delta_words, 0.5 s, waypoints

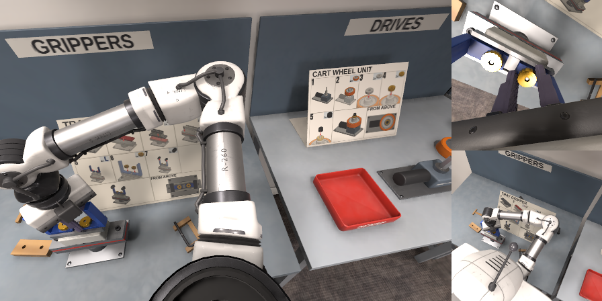R -344 482 211, -1 100 1, 63 -1 78, 25. Base. Camera 624, 0 74 68, 100 0 0

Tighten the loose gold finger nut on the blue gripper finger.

R near 2 ccw 5 open 15 B500500500
